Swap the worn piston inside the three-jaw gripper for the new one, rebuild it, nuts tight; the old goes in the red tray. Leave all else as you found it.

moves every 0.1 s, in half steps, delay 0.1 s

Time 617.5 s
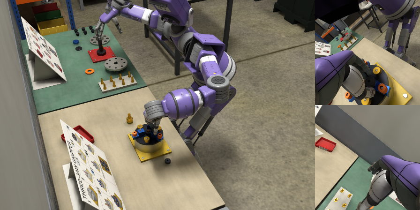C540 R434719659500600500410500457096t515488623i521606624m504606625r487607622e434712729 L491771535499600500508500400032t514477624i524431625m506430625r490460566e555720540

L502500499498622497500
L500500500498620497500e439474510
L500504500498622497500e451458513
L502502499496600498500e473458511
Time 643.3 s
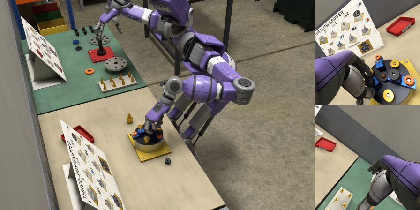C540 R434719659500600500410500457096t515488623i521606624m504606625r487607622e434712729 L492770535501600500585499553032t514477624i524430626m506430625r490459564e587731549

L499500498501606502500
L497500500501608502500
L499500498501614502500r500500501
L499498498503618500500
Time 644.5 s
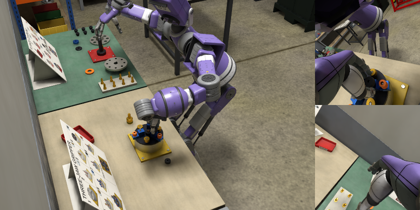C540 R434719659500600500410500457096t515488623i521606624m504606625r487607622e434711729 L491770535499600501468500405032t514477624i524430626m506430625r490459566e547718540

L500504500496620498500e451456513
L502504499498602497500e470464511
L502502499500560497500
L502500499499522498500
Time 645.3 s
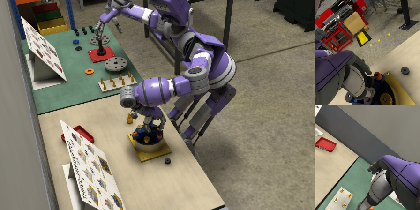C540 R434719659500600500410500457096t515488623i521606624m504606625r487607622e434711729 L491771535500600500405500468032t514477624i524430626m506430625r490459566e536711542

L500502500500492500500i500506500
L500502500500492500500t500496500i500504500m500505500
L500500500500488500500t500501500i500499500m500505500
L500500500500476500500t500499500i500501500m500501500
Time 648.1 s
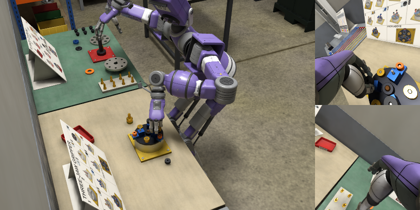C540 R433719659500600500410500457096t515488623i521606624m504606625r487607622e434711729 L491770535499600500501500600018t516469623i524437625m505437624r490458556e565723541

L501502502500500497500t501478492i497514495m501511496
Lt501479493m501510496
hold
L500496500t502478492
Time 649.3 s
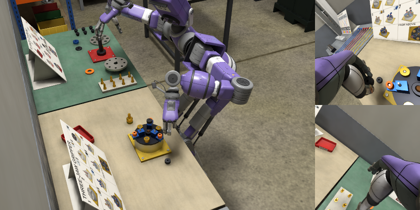C540 R434719659500600500410500457096t515488623i521606624m504606625r487607622e434711729 L509765525500600500510500600018t514470624i524438625m506436625r490457556e586730549

L549612472500520500500e565534553
L526616485500518500500t505468486m500515493e537520534
L511604494500512500500
L502578499498506501500
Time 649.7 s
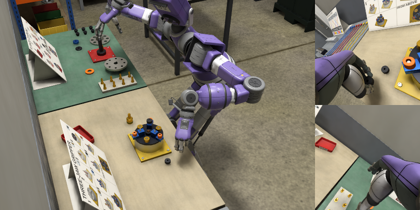C540 R434719659500600500410500457096t515488623i521606624m504606625r487607622e434711729 L520786519500600500525500597018t514470624i524438625m505437625r490457556e600737560

L498550501
L498526501
hold
hold
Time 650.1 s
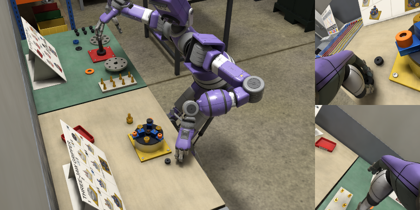C540 R434719659500600500410500457096t515488623i521606624m504606625r487607622e434711729 L520797518500600500527500596018t514470624i525438625m506437625r490457556e600737560

L500502500t504472489i497516494m500513494
L499502498t502488497i498507498m500506498
Lt500501500i500499500m500499500
Lt500501500
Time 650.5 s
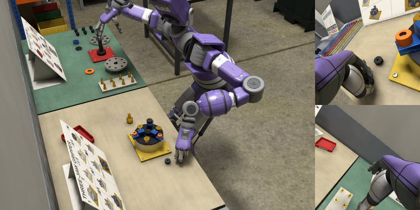C540 R434719659500600500410500457096t515488623i521606624m504606625r487607622e434711729 L520797518500600499527501596018t514470624i525438625m506436625r490457556e600737559

Lt500501500i500498500m500498500
Lt500501500i500498500m500498500
Lt500504500i500495500m500495500
Lt501507500i500493500m500493500r500502504
Lt501505500i499494500m500495500r500501505
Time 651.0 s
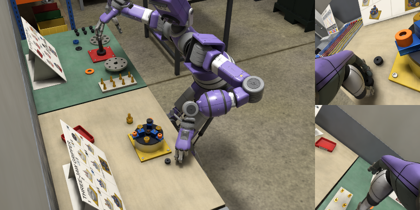C540 R434719659500600500410500457096t515488623i521606624m504606625r487607622e434711729 L520798518500600500527500596028t514475624i525433625m506432625r490457556e600737559

Lr500501505
Lr500501506
L500498500
L500496500r500501504
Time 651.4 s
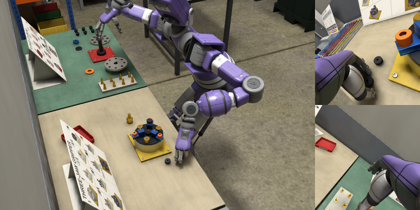C540 R434719659500600500410500457096t515488623i521606624m504606625r487607622e434711729 L520798518500600500527500596036t515479624i524428625m506428625r490459563e600737559

L500486500500502500500
L500474500500504500500
L500454500500532500500e519508521
L497440502502566499500
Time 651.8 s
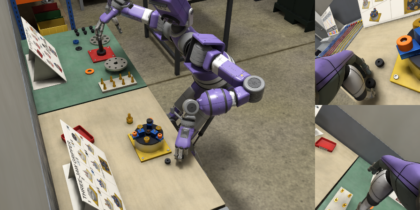C540 R434719659500600500410500457096t515488623i521606624m504606625r487607622e434711729 L520794518500600500530500595036t515479624i524428625m506428625r490459566e601737560

L497434505502590499500e531474527
Re500500500 L493436508500598500500e521446514
Re500500500 L491440507500596503500e506448501
L486446508501598502500e487474487
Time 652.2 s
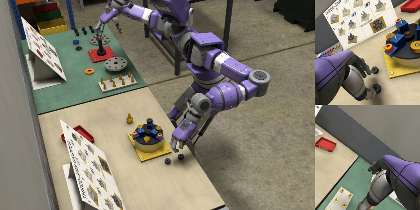C540 R434719659500600500410500457096t515488623i521606624m504606625r487607622e434711729 L519781520501600500580499560036t515479624i524428625m506428625r490459566e606732565

L484452512501600502500e471500472
L476456519501606502500e454508455
L470456523501616502500e434500442
L467466529502618499500e417490436
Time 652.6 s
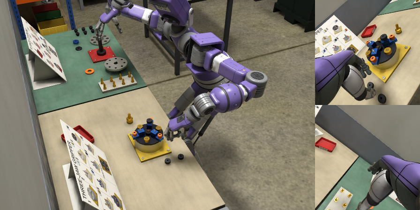C540 R434719659500600500410500457096t515488623i521606624m504606625r487607622e434711729 L515771523500600500600500491036t515479624i524428625m506428625r490459566e601730560

L462474532502618499500
L460482536502618499500
L461488541500618497500
L459494542500620497500
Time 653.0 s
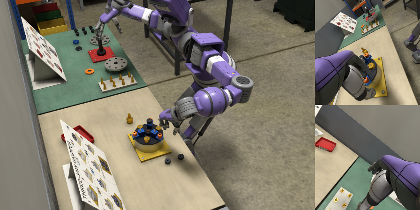C540 R434719659500600500410500457096t515488623i521606624m504606625r487607622e434711729 L508766529499600500560500420036t515479624i524428625m506428625r490459566e583727547

L457500542500620497500
Re500502500 L454500541500620497500e382480476
L452500543499618498500e385478486
Re500502500 L453498544499614498500e395462496
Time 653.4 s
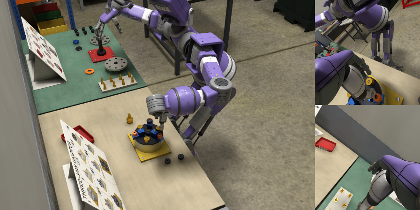C540 R434719659500600500410500457096t515488623i521606624m504606625r487607622e434711729 L499765538500600500480500402036t515479624i524428625m506428625r490459566e560724540

L454502549499610498500e404442507
L453502547499606498500e407438514
L450506547500602500500e414450520
L463516534502574499500e437472517
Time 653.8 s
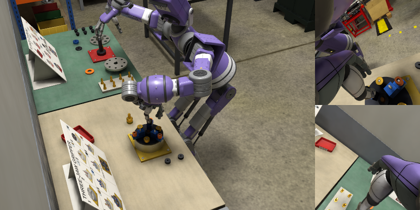C540 R434719659500600500410500457096t515488623i521606624m504606625r487607622e434711729 L489765547500600500416500445036t515479624i524428625m506428625r490459566e540713541

L481524515500538500500
L495528504
L500526500
L500516500500500500500
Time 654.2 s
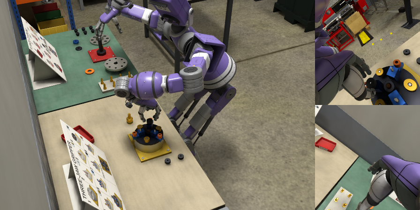C540 R434719659500600500410500457096t515488623i521606624m504606625r487607622e434711729 L486770551500600500405500468036t515479624i524428625m506428625r490459566e531711543

hold
L500502500
hold
Lt500499500i500501500m501501500
Lt500496500i500504500m501504500
L499500498
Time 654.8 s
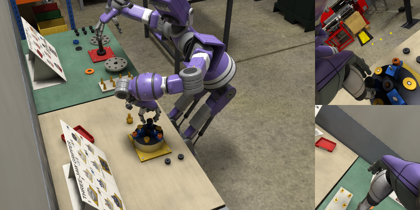C540 R434719659500600500410500457096t515488623i521606624m504606625r487607622e434711729 L486772550500600500405500469035t515478624i524429625m506428625r490459566e531712543

L498500497500498500500t500496500i500504500m500504500
L498500497500496500500t500497500i500504500m500504500
L499500498500492500500t500497500i500504500m500504500
L497500500500486500500t500497500i500504500m500504500
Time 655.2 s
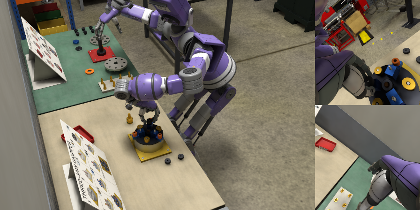C540 R434719659500600500410500457096t515488623i521606624m504606625r487607622e434711729 L485772550500600500406500467025t515474624i524434625m507434625r490459566e531712543

L497500500500478500500t500497500i500504500m500499500
L499502498500470500500i500501500m499501500
L500502500501440502500t502483495i498508497m499509496r500500498e523504494
L500502500500406503500t503473490i498513495m499514494r500500497
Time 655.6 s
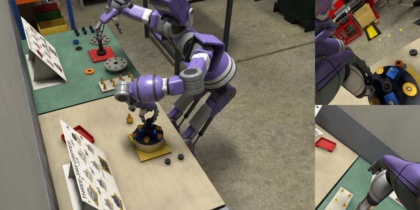C540 R434719659500600500410500457096t515488623i521606624m504606625r487607622e434711729 L485772550501600500413500450022t515472624i524436625m506434625r490459566e531713542

L500500500500386500500m500513495e563508489
L500500500500382500500t504473489i498515495m500514495r500500497
L499498498500382500500t504471488i497516494m499515494r500500497
L499498498501380502500t504469487i496517494m499516493
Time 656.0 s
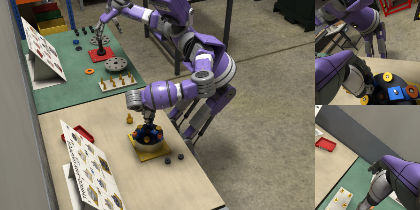C540 R434719659500600500410500457096t515488623i521606624m504606625r487607622e434712729 L485772550500600499475499403019t515470623i525437625m507435625r490459562e543715540

L499500498501380502500t504468485i496518493m499517492r500500497
L499500498500382500500t504467485
L499500498500378500500i497519493m499517492r500499497
L499500498498382501500
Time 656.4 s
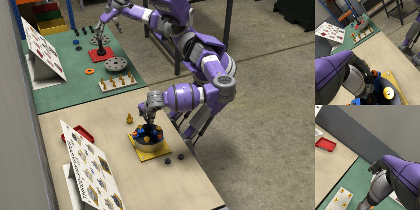C540 R434719659500600500410500457096t515488623i521606624m504606625r487607622e434712729 L485772550501600500557499418018t515469623i524436625m507436625r490459559e564722541

L499500498500384503500
L498502497500392503500r500499499
L498502497498396501500
L498500497500398500500
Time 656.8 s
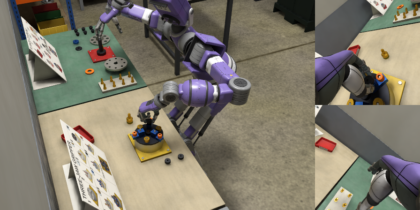C540 R434719659500600500410500457096t515488623i521606624m504606625r487607622e434712729 L485772550500600501599500484018t516470624i524437625m506436624r490458557e581729546

L498500497500400500500
L498502497499396498500
L498502497497394500500
L498500497497386500500
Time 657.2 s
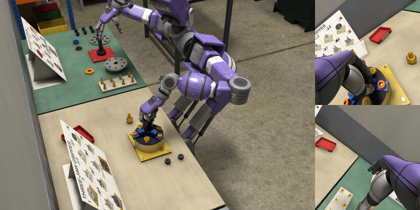C540 R434719659500600500410500457096t515488623i521606624m504606625r487607622e434711729 L485772550500600501585499553018t516470624i524437625m506437624r490458556e581728546

Re501500502 L498500497499382498500e383452467
L498500497499380498500
L500500497498378497500e365446487
L500500497498378497500
